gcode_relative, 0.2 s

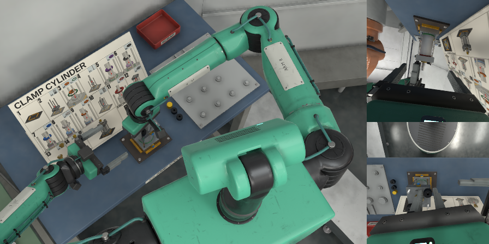R 451 37 149, 0 1 -100, -38 92 1, 27. L 463 134 138, 26 -94 -21, 96 26 0, 110. Base. Camera -90 230 1436, 36 -22 -91, -46 -89 4

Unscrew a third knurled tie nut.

T1 G91 G1 X0.0 Y0.0 Z0.0 A-0.1 B0.0 C-2.0 S34.9
